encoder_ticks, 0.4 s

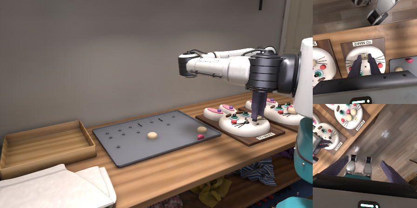R joints 110 14 -68 91 -68 115 -94, 371 -32 1090, 0 0 -100, 0 -100 0, 128. L joints 82 61 -79 121 -91 96 -66, 385 260 853, -1 0 -100, -82 57 1, 27. Torso joints 278. Base. Camera -638 216 1238, 84 43 -33, 45 -89 -3
3299,2207,1279,3085,1276,3361,980,128,2977,2747,1154,3421,1011,3140,1296,27,278,0,0,2048

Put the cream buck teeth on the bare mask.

3299,2207,1279,3084,1276,3360,979,128,2976,2738,1155,3417,1007,3137,1291,18,278,0,0,2048
